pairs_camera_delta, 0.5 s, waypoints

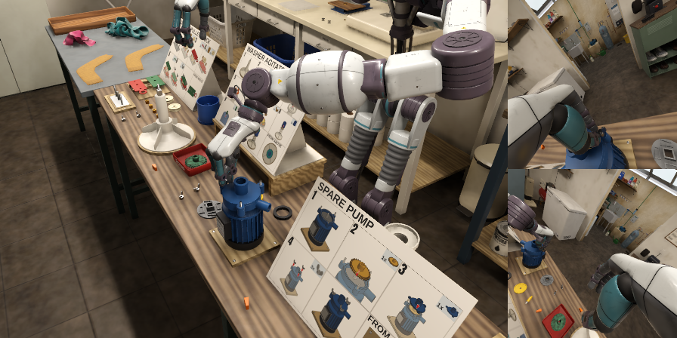R -177 -394 1281, 2 81 59, -57 49 -65, 49, tips 21 23 153, 33 92 155, 9 93 154. L -75 27 1106, -3 85 53, 63 -40 67, 0, tips 22 -42 153, 25 -63 155, 9 -55 81. Base. Camera 879, -2 -81 -59

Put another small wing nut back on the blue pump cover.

R: position x=+0 y=+0 z=+0 grip=+1 thumb thumb_x=+0 thumb_y=-1 thumb_z=+0 index index_x=+0 index_y=+1 index_z=+0 middle middle_x=+0 middle_y=+0 middle_z=+0 | L: position x=+1 y=-1 z=+0 grip=+15 thumb thumb_x=+0 thumb_y=+10 thumb_z=+0 index index_x=-2 index_y=-16 index_z=+1 middle middle_x=+0 middle_y=+0 middle_z=+9 | base forward=+0 left=+0 turn_left=+0.0
